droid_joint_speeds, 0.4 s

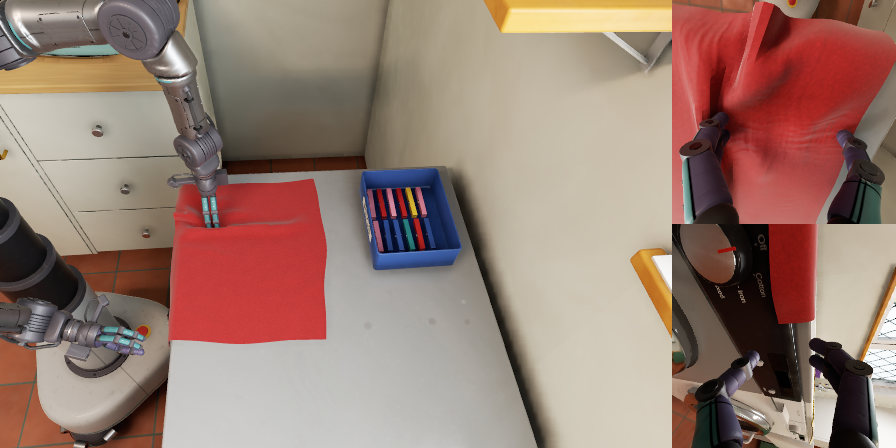R joints 69 -10 20 73 -21 70 -23, 378 32 -18, 84 48 -26, 22 13 97, 40, tips 0 -26 96, 8 25 97, -8 25 97. L joints 114 27 -8 106 -26 -6 -46, 269 310 9, 0 0 -100, -72 69 0, 83, tips 0 48 94, 8 -48 96, -8 -48 96. Torso joints 406. Camera 786 -18 776, -32 48 -81, 78 62 6

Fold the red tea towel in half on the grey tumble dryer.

[0.00, 0.00, 0.00, 0.00, 0.00, 0.00, 0.00, 0.51, 0.000, 0.000, 0.000, 0.000, 0.000, 0.000, 0.000, 0.000, 0.000, 0.01, 0.06, -0.03, 0.02, -0.03, 0.02, -0.03, 0.71, 0.000, -0.060, -0.006, 0.000, 0.045, 0.000, 0.000, 0.046, 0.000, 0.000]
